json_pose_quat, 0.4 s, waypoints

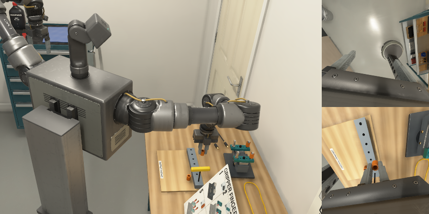R 420 -396 135, -1 0 -100, 56 -83 0, 18. L 345 530 445, 0 0 -100, 0 -100 0, 110. Base. Camera -740 -729 1201, 74 37 -57, 48 -87 6
{"right": {"position": [0.420, -0.396, 0.135], "rotation": [0.001, -0.956, -0.294, 0.003], "gripper": 0.018}, "left": {"position": [0.345, 0.530, 0.445], "rotation": [0.000, 1.000, 0.000, 0.000], "gripper": 0.110}, "base": [0.000, 0.000, 0.000]}

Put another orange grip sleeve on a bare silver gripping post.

{"right": {"position": [0.549, -0.482, 0.178], "rotation": [-0.001, -0.956, -0.293, 0.001], "gripper": 0.000}, "left": {"position": [0.346, 0.530, 0.445]}}
